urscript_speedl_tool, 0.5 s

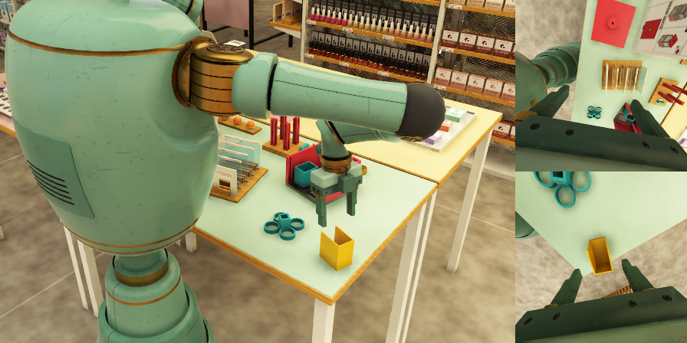R 180 704 966, 7 99 -12, 86 0 51, 72. L -171 504 1244, 0 100 0, 62 0 78, 110. Base. Camera 831, 0 52 85, 100 0 0

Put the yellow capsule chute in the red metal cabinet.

speedl(in_tool([-0.001, -0.003, 0.013, 0.00, 0.00, 0.00]), a=5) # right
rq_move(87) # right
speedl(in_tool([0.000, 0.000, 0.000, 0.00, 0.00, 0.00]), a=5) # left
rq_move(0) # left
set_base([0.000, 0.000, 0.000])
